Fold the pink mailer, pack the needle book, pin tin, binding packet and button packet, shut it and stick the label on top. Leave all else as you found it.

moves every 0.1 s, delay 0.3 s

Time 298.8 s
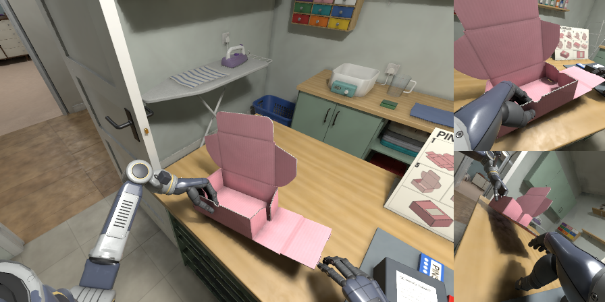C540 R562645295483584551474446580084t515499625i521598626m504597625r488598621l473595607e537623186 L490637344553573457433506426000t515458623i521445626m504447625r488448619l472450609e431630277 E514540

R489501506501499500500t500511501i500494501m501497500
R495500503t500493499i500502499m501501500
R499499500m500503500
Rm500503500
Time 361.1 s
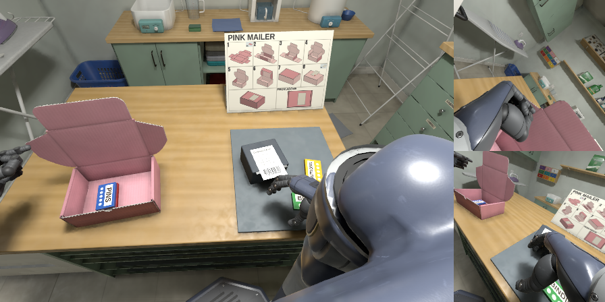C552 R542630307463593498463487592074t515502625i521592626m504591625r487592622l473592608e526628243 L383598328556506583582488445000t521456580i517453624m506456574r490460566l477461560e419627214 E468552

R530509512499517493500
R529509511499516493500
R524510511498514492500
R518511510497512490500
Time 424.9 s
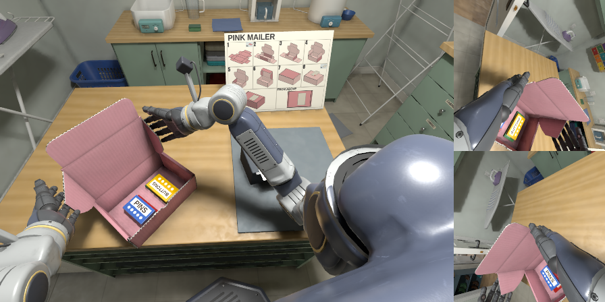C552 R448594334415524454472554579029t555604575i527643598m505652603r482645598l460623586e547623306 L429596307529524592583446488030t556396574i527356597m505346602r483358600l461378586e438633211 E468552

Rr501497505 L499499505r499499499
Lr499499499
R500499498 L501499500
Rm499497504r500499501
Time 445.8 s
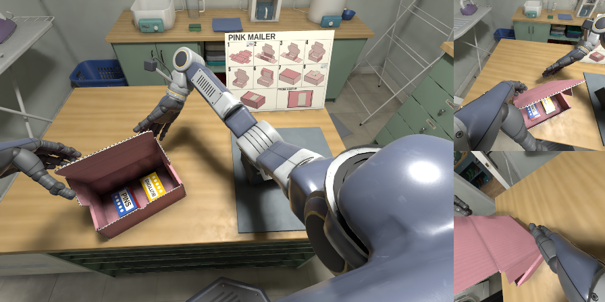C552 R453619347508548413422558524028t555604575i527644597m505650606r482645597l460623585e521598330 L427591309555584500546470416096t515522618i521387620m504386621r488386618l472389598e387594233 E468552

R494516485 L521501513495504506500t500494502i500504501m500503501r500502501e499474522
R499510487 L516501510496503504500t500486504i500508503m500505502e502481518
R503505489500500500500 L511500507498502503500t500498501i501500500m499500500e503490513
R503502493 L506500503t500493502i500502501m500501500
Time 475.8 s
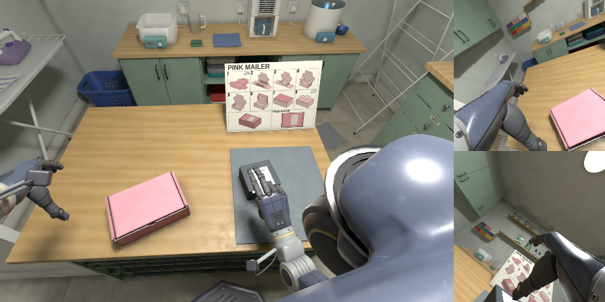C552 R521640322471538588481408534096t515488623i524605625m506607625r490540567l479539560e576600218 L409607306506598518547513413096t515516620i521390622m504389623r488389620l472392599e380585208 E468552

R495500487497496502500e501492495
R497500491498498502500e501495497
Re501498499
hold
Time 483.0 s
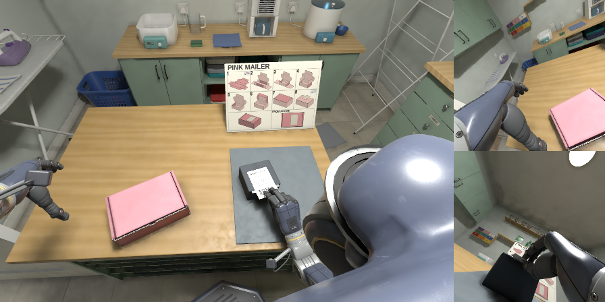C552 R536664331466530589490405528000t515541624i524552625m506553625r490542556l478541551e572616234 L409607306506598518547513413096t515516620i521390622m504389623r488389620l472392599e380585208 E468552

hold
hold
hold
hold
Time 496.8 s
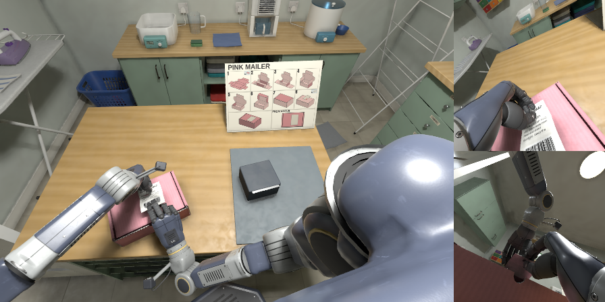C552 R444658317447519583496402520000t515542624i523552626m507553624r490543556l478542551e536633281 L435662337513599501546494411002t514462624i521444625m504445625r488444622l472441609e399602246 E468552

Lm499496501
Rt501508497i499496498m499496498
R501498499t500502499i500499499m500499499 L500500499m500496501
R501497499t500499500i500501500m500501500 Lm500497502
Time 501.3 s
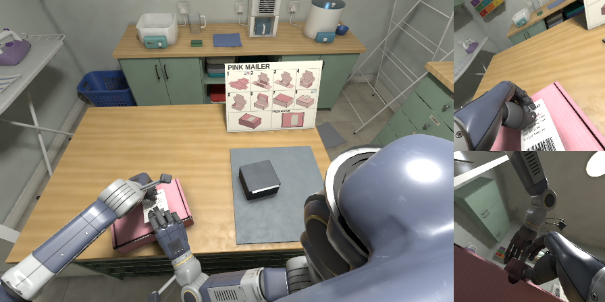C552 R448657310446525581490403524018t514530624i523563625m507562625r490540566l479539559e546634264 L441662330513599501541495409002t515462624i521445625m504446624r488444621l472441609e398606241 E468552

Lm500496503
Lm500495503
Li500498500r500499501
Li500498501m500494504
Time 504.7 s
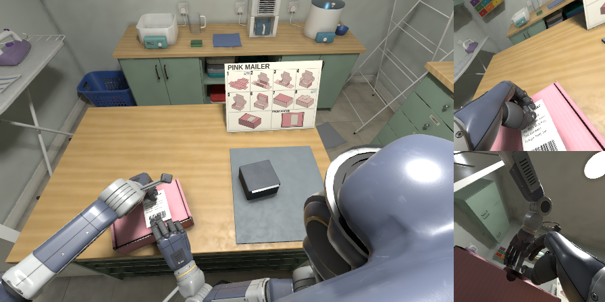C552 R451657303446525581490403524016t515531624i523563625m507562625r490540566l479539559e548633259 L441662330513599500541495409002t515462624i521444626m504445625r487444621l472441609e398606241 E468552

Lm499482507
R500500500
Li501500499
R501500499499500500500
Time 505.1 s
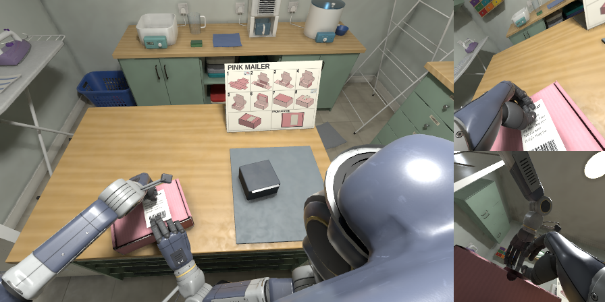C552 R451657304446525581490403524016t515531624i523563625m507562625r490540566l479539559e548633260 L441662330513599500541495409003t515462624i521444626m504445624r487444622l472441609e398606241 E468552

R502500496499500499500 Lm500482507r500500499
R503501492498500498500
R505501490497500497500i500499500 Li500500501
R505501489497500497500t500502500i500498500m500498500 Lm499481507
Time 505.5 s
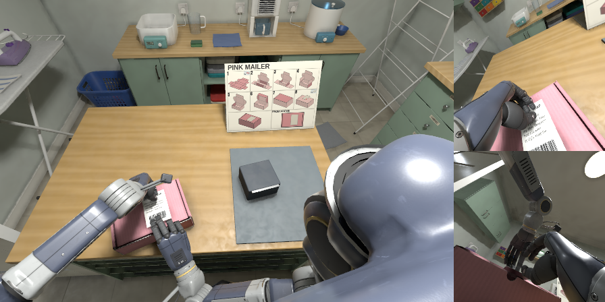C552 R451657303447526580490404525016t515531624i523563625m507562625r490540566l479539559e549633259 L441662330513599500541495409003t515462624i521445625m504445624r488444622l472441609e398606241 E468552

R505503489497500496500t500499501i500499500m499500500 Lr500500501
R504507492497501496500t500500501 Lm499481508
R503511495498501497500
R501513497498500497500t500501500
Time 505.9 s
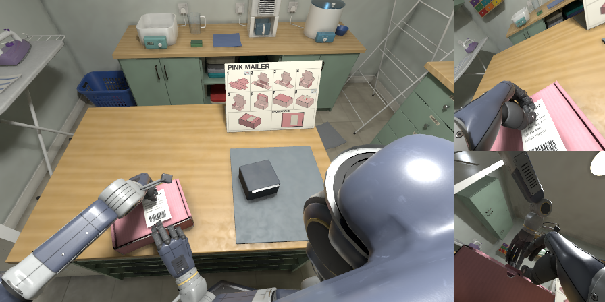C552 R453658298448533579485406529014t515532624i523561625m506561625r490540566l479539559e552631253 L441662330513599500541495409003t515462624i521444626m504444625r487444621l472441609e398606241 E468552

R500513497497500497500m501500500
R500513498498500498500
R501514500499500498500
R499514501499500499500e493502502
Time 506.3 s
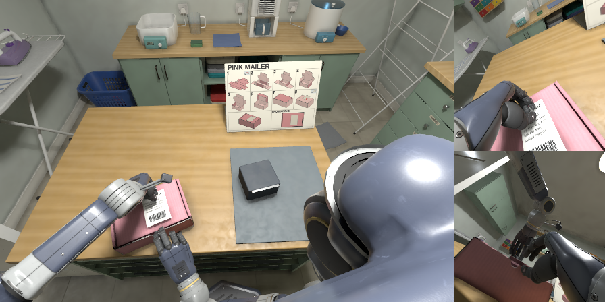C552 R454664296450538578481407533015t515532625i523562625m506562625r490540566l479539559e552631252 L441662330513599500541495409003t515462624i521444626m504445625r488444622l472441609e398606241 E468552

R499513502e491502504 L500506500
R499510503 Lm499480507
R498507504
R499504504
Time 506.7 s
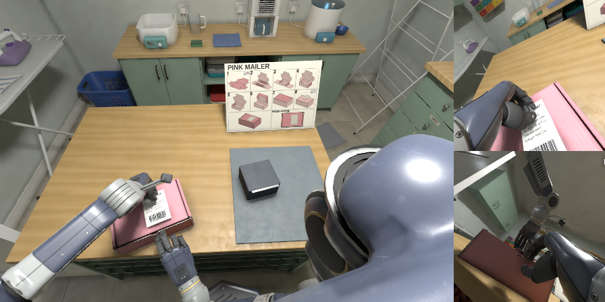C552 R454670296451539578479408534015t515532625i523562625m507562625r490540566l479539559e548632254 L441662330513599500541495409003t515462624i521444626m504444626r488444622l472441609e398606241 E468552

Lm499481506
hold
hold
Rm499500500
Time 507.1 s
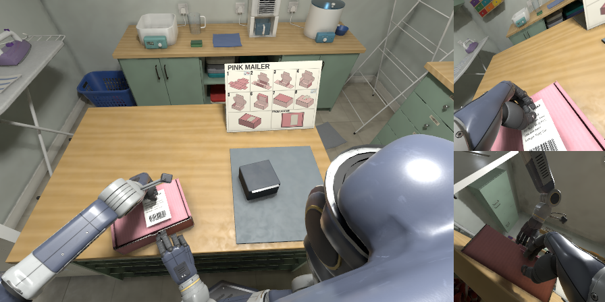C552 R453672297451540578479408534015t515532625i523562625m507562625r490540566l479539559e547632255 L441662330513599500541495409003t515462624i521444626m504444626r488444622l472441609e398606241 E468552

L500506499
L501506498
L501505497
L501505496m499483505
L502506495m500485505
L502506495m500487504
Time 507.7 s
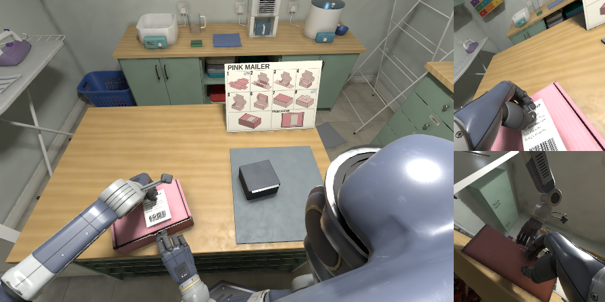C552 R453672297451540578479408534015t515532625i523562625m506562625r490540566l479539559e547632255 L441662329513599500541495409005t515462624i521444626m504441627r488444622l472441609e398606241 E468552

Rm501500501 L502506494m500490504
L503506493m499492503
L503506492m499495503
L504506492m499498502
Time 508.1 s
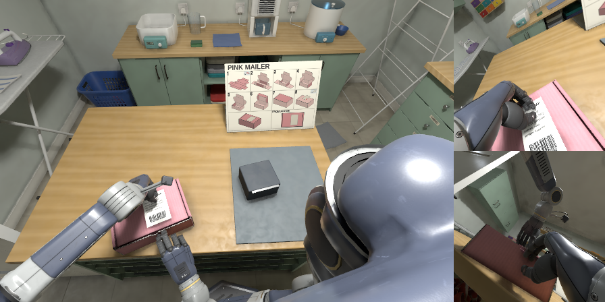C552 R453672297451540578479408534014t515532625i523562625m506561625r490540566l479539559e547632255 L442661328513599501541496409007t515462624i521444626m504435628r488444622l472441609e398607239 E468552

Rm500502500 L504506491m500502501
L504507491m500506499
L504507491m500509498
Rm500502501 L504506491m500511498
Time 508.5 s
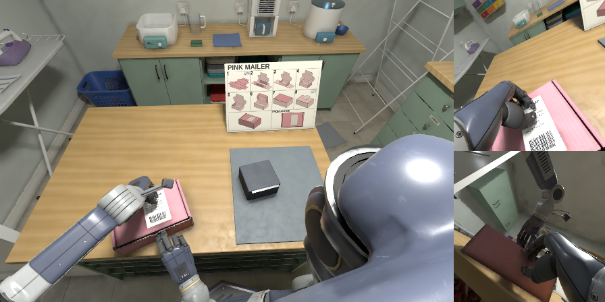C552 R453672296451540578479408534014t515532625i523562625m507560625r490540566l479539559e547632255 L443661326513599502541496409010t515462624i521444626m503431630r488444622l472441609e398607237 E468552

L504504491m500509498
Rm500502501 L504503492m500506498
Rm500503501 L504503493m500504499
L503503494m500502499
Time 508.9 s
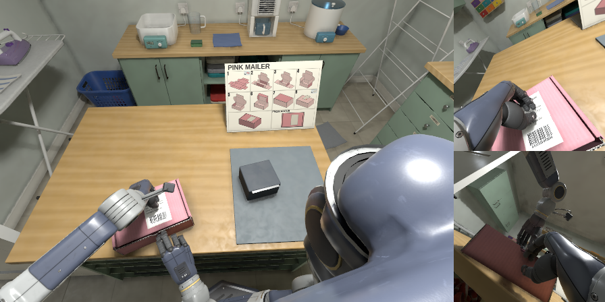C552 R453672296451540578479408534014t515532625i523562625m506561625r490540566l479539559e547632255 L444662323513599501541495409004t515462624i521445626m504443627r488444622l472441609e398608236 E468552

L503503494
L504503493m501499500
L504503493
L504504494m500497501
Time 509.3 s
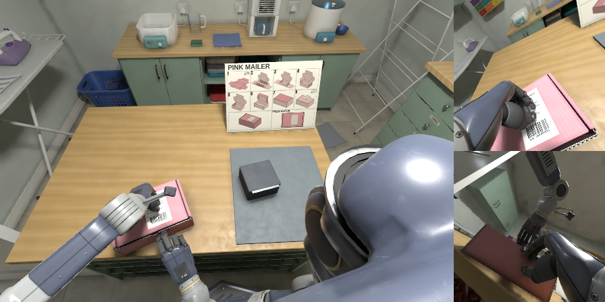C552 R453672296451540578479408534014t515532625i523562625m506561625r490540566l479539559e547632254 L445662320513599500541495409001t515462624i521445626m504447624r488444622l472441609e399609234 E468552

Rm500503501 L504504493m500497501
L504505493
L504505493i499500500m500497502
L504504492r500500499
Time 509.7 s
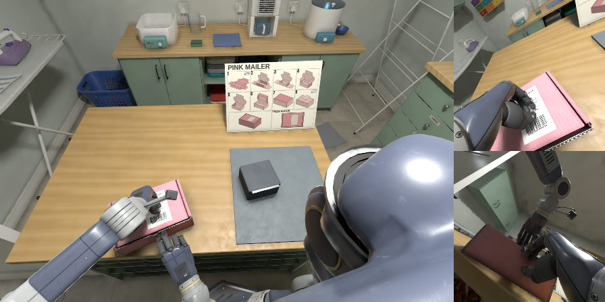C552 R453672296451540578479408534015t515532625i523562625m506561625r490540566l479539559e547632255 L446663318513599501541495409002t515462624i521444626m504445624r488444622l472441609e399610232 E468552

Rm500504502 L504505492
L504505492
L504505492r500500501
L504505492m499497503
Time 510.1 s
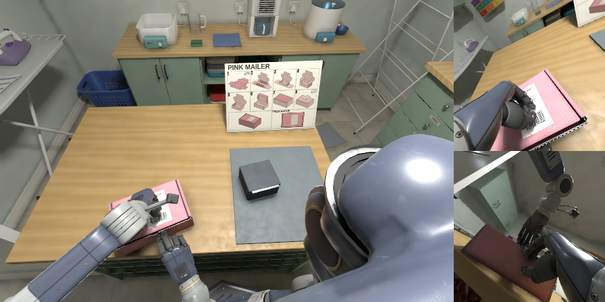C552 R453672296451540578479408534015t515532625i523562625m506561625r490540566l479539559e547632255 L447663316513599501541495409003t515462624i521444626m504445624r488444621l472441609e399611231 E468552

L504505492i501500500
L505505493
L505505492
L504505492
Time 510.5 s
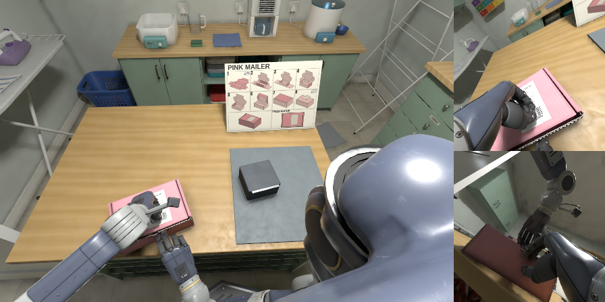C552 R453672296451540578479408534015t515532625i523562625m506561625r490540566l479539559e547632255 L448663314513599501541495409003t515462624i521444626m504444625r488444622l472441609e399612229 E468552

L504505492
L504505492
Rm501504501 L504505492
L504505492
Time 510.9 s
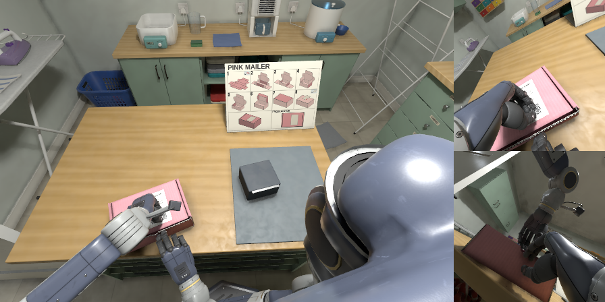C552 R453672296451540578479408534015t515532625i523562625m506561625r490540566l479539559e547632255 L449663312513599501541495409003t515462624i521445626m504444625r488444622l472441609e399612228 E468552

L505505492
L505504492
L504504492m500497502
Rm500504501 L504505493
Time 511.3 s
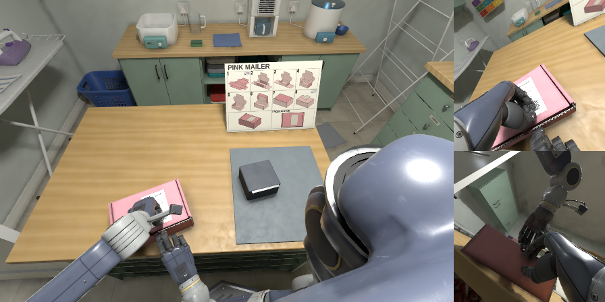C552 R453672296451540578479408534015t515532625i523562625m507561625r490540566l479539559e547632255 L450663309513599501541495409003t515462624i521445626m504444625r488444622l472441609e400613227 E468552

L503505494
hold
Lm500499502
Rm500504502
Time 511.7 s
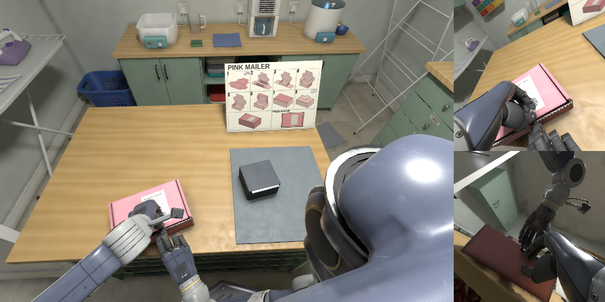C552 R453672296451540578479408534015t515532625i523562625m506562625r490540566l479539559e547632255 L451663307513599501541495409004t515462624i521445626m504443626r488444622l472441609e400613225 E468552

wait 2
L501499498t500501500i500499500m500497502r500499500
L500493499t500504500i500496500m500493502r500496500l500497500
L496487500m500493501
Rm500501501 L491483500m500497499l500497500
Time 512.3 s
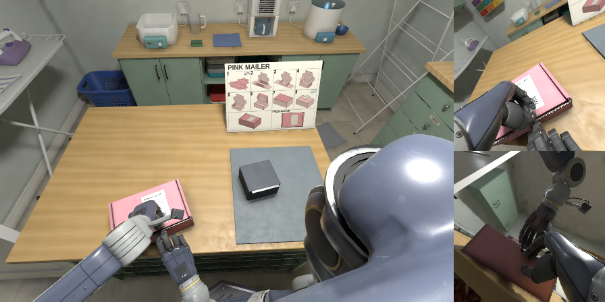C552 R453672296451540578479408534015t515532625i523562625m506562625r490540566l479539559e547632255 L451662307513599500541495409003t515462624i521444626m504444626r488444622l472441609e400613225 E468552

L486482499t500506500i500494500m500496498r500494500l500494500
Rm500499500 L482483499t500504500i500496500m500499498r500496500l500496500
L480484500t501509500i500490500m500492499r500491500l500491500e487487493
Rm500498499 L480484500t501503500i500496500m500497500r500497500l500497500e487486494
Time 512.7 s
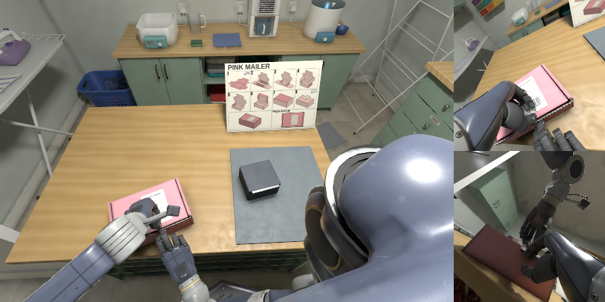C552 R453672296451540578479408534016t515532625i523562625m506564627r490540566l479539559e547632254 L447656307514599500541494409013t514467624i521440626m504438626r488439622l472437609e397611224 E468552

Rm500498499 L480484500t500510500i500490500m500490500r500490500l500490500
L480485500t500503500i500497500m500498500r500497500l500497500
L480486500t500511500i499490500m500490500r500489500l500490500
L479487499t500503500i499498500m500498500r500497500l500497500
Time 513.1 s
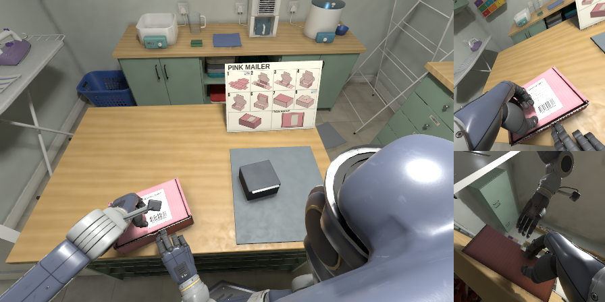C552 R453672296451540578479408534015t515532625i523562625m506563626r490540566l479539559e547632255 L438649307514599500541494409027t515474624i522432626m504431625r487432622l472430609e392606221 E468552

L479487499t500511500i500490500m500490500r500490499l500491500
L479488500t500503500i500498500m500498500r500498499l500497500
L479489500t500510500i500490500m500490500r500490500l500490500e491488492
L480489500t500502500i500498500m500498500r500498500l500496500
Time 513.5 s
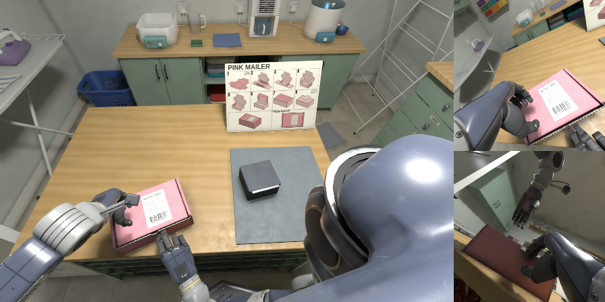C552 R453672296451540578479408534015t515532625i523562625m506562626r490540566l479539559e547632255 L429644307514599500541494409042t515481624i521425626m504425625r487424622l472422609e389601217 E468552

L484491500t500510500i500490500m500490500r500490500l501492499
L490494500t500514500i500487500m500487500r500487500l500490497
L496497500
Ll500494498
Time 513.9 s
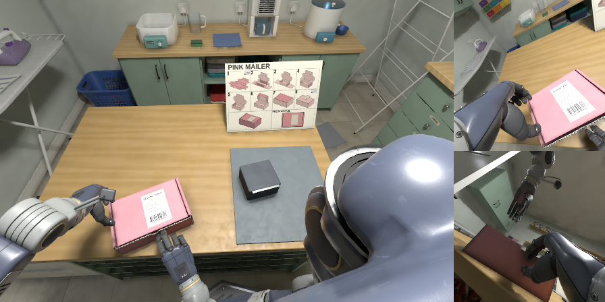C552 R453672296451540578479408534015t515532625i523562625m506562626r490540566l479539559e548632254 L420639307514599500541494409057t515489624i521417626m504417625r487417622l472414609e386596214 E468552

hold
Lm500499500
hold
hold
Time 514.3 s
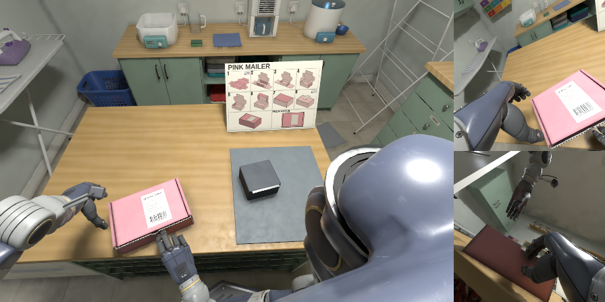C552 R453672296451540578479408534015t515532625i523562625m506562626r490540566l479539559e548632254 L418638307514599500541494409084t515503624i521404626m504404625r487404622l473404607e385596213 E468552

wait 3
R499500498
R497500497499500500500
R496500496498501499500
R495500494498501499500
R494501495499501499500
R493501496
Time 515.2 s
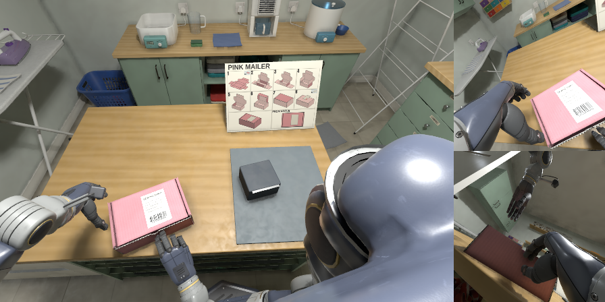C552 R452672295452541577479409535015t515532625i523562625m506562626r490540566l479539559e546632254 L418638307514599500541494409084t515503624i521404626m504404625r487404622l473404607e385596213 E468552

R492501496
R492501497
R493500498
R493500500
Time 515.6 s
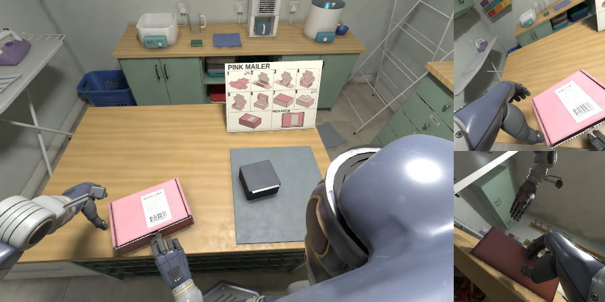C552 R448672294453542577478409536015t515532625i523562625m506562626r490540566l479539559e542631250 L418638307514599500541494409084t515503624i521404626m504404625r487404622l473404607e385596213 E468552

R494500503
R496499506
R497499508
R498499509
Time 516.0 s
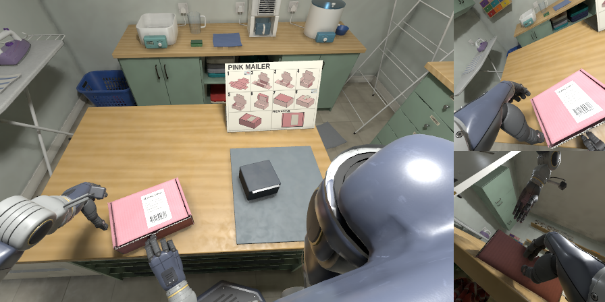C552 R445673294453543577478409536015t515532625i523562625m506562626r490540566l479539559e538631248 L418638307514599500541494409084t515503624i521404626m504404625r487404622l473404607e385596213 E468552

R498499508m500501500
R498499509e498501505
R499500509e499501506
R499500509
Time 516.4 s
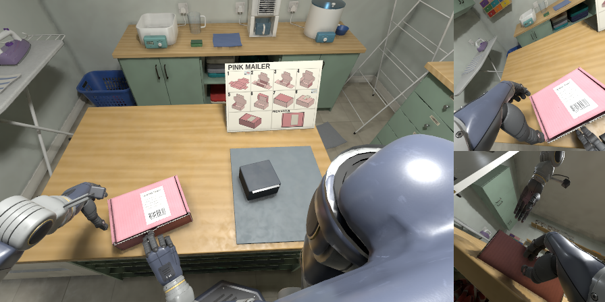C552 R443673297453543577478409536015t515532625i523562625m506561625r490540566l479539559e537631248 L418638307514599500541494409084t515503624i521404626m504404625r487404622l473404607e385596213 E468552

R499499509
R499498509
R499498509
R499499508
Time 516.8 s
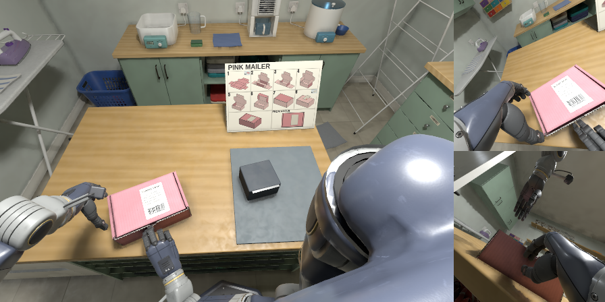C552 R442673301453542577478409536015t515532625i523562625m506562625r490540566l479539559e536631250 L418638307514599500541494409084t515503624i521404626m504404625r487404622l473404607e385596213 E468552

R499499506
R500500504
hold
hold
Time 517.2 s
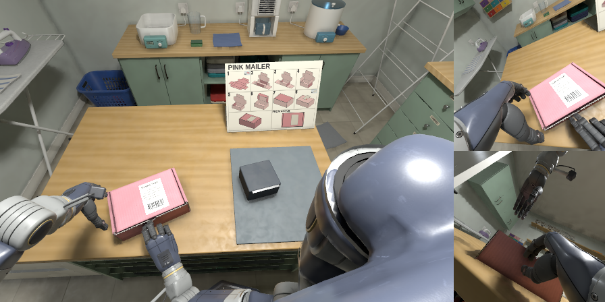C552 R441672305453542577478409536015t515532625i523562625m506561625r490540566l479539559e535631250 L418638307514599500541494409084t515503624i521404626m504404625r487404622l473404607e385596213 E468552

R501499500
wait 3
R502499499
Rm500501501
hold
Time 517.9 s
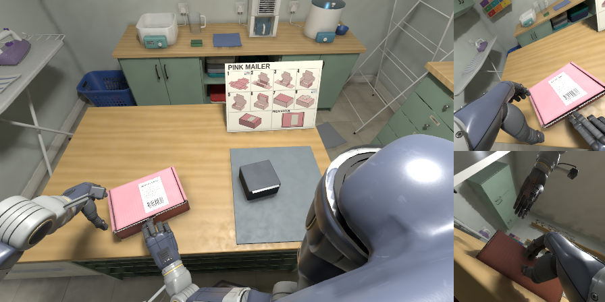C552 R441672306453542577478409536015t515532625i523562625m506562625r490540566l479539559e535631250 L418638307514599500541494409084t515503624i521404626m504404625r487404622l473404607e385596213 E468552

hold
R504497496t500499500i500501500m500501500 L501498498t500501500i500498500m500498500r500498500l500498499
R507494492t500497500i500503500m500503499 L500496497t500504500i500495500m500495500r500495500l500495498
R509491488 L500494495t500505500i500495500m500495500r500495500
R512489487t500497500i500503500m500503500 L500494494m500496500l499496498
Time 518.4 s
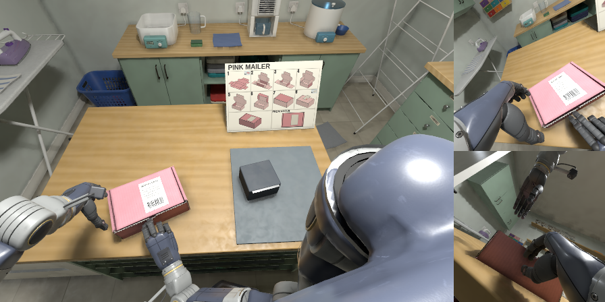C552 R441672305453543577478409536015t515532625i523562625m506562626r490540566l479539559e536632251 L418638307514599500541494409084t515503624i521404626m504404625r487403622l473404607e385596213 E468552

R514487490t500494500i500506500m500505500 L499494494t501505499i500496499m500495500r500495500l499496498
R513485495500499501500m500505500e521500507 L499493495
R513484498501498501500t500494500i500506500m500506500 L499493494t500506498i500493497m500493498r500493498l500495497
R516482498t500493500i500507500m500507500 L499493493t500505498
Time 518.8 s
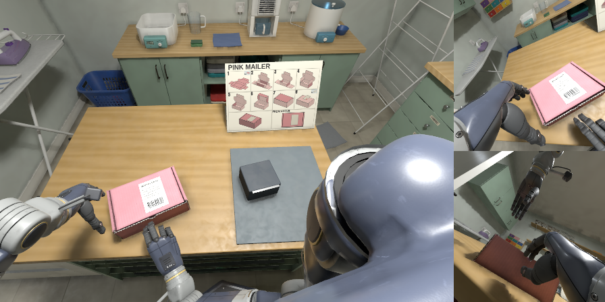C552 R446667300453543577478409536023t515528625i523566625m506566625r490540566l479539559e544632254 L417635305514599500541494409096t515509624i521398626m504398626r487397622l472399604e385595211 E468552

R518481499502499501500 L499493493t500506497i500493496m500493497r500493497l501496497
R519481499502499501500t500491500i500509500m500508500 L499492492t500507496i500492495m500495497r500495497l500496497
R519481500502499501500t500495500i500504500m500504500 L499492493i500489494m500495497r500495497l500494495
R519481501502499501500t500490500i500510500m500510500 L498493493t500506496i500492494m500494496r500494496
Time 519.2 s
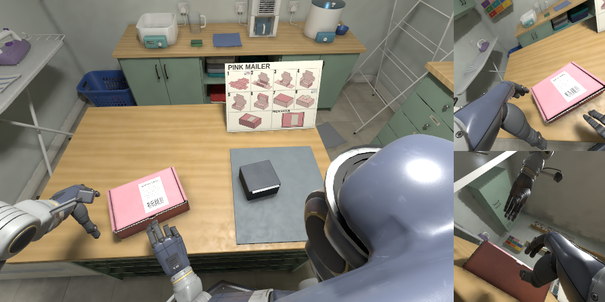C552 R451661299451541577478409535037t515521625i523573625m506573625r490540566l479539559e554630249 L416633302514599500541494409096t515514622i521395624m504391624r487391620l472394601e384594208 E468552

R518480501501499501500t500496500i500504500m500504500 L498493493t501503499i500495497m500496498r500496498l499492494e497493493
R517479501501499501500t500489500i500511500m500511500 L499492493t500506496i500494496m500493496r500493495l500494495
R516479501t500496500i500504500m500504500 L499492492t499509494i500492494m500491494r500492494l499491492
R515478500t500489500i500511500m500511500 L499492492t497508494i500493494r500492494
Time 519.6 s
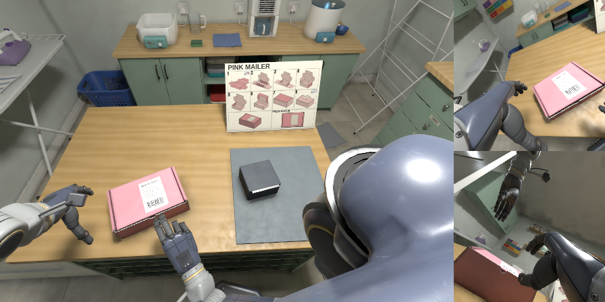C552 R459652300449539576478408532055t515512625i523582626m506582625r490540566l479539559e563625242 L415630300514599500541494409096t515521618i521385618m504384620r487384616l473391599e384592205 E468552

R514478500t500494500i500505500m500505500 L499493493t500505496i500495496m500495496l498492493
R514480501t500487500i500512500m500512500 L499493493t501504496i500495495m500495495r500495495
R513483501t500494500i500506500m500506500 L499494494t501506494i500494495m500495494r500494495l498495495
R510486500t500489498i500509499m500512500 L499495496l499496495
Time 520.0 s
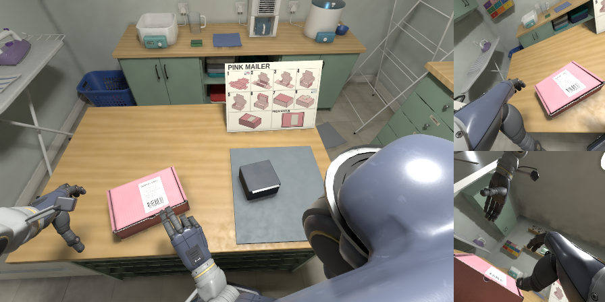C552 R466641300448538576478408532077t515501625i524593626m507593625r490540566l479539559e570620237 L413626296514599500541494409096t514531612i521376612m504375614r487375610l472383592e383590202 E468552

R506491500i500506498 L500496497l499496495
Ll499496495
R502499499 Ll499497496
Ll499497496
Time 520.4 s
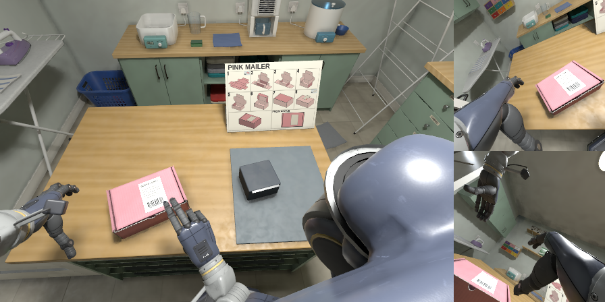C552 R470636301448538576478408532096t515492624i524603625m507603626r490540566l479539559e574616235 L413624294514599500541494409096t515536607i521371607m503370608r487369605l471379588e383589200 E468552

hold
R501500500
hold
hold
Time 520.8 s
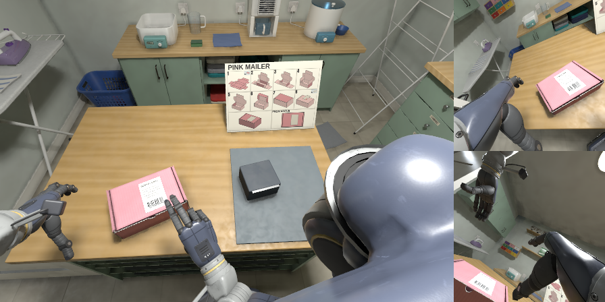C552 R470635301448538576479408532096t515488623i523602626m507606626r490540566l479539559e574616235 L413624294514599500541494409096t515536606i521370607m503370608r487369605l470378587e383589200 E468552

hold
hold
hold
hold
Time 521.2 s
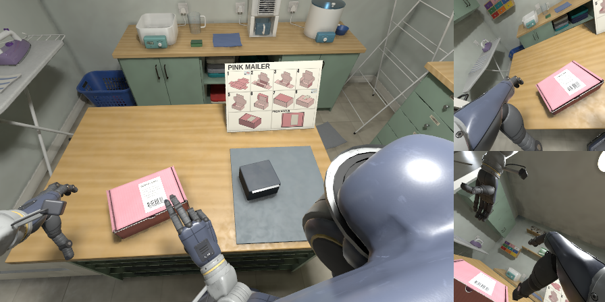C552 R470635301448538576479408532096t515488623i523601626m507606626r490540566l479539559e574616235 L413624294514599500541494409096t515536606i521370607m503370608r487369605l470377586e383589200 E468552

hold
hold
hold
hold
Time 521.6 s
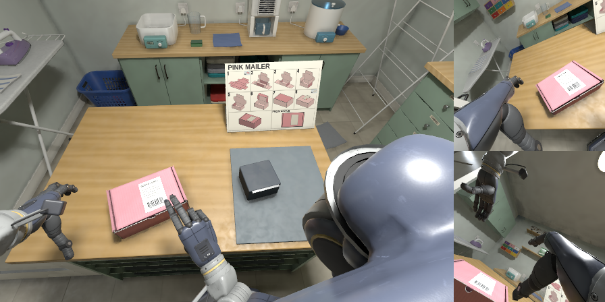C552 R470635301448538576479408532096t515488623i523601626m507606626r490540566l479539559e574616235 L413624294514599500541494409096t515536606i521370607m503370608r487369605l470377586e383589200 E468552

done
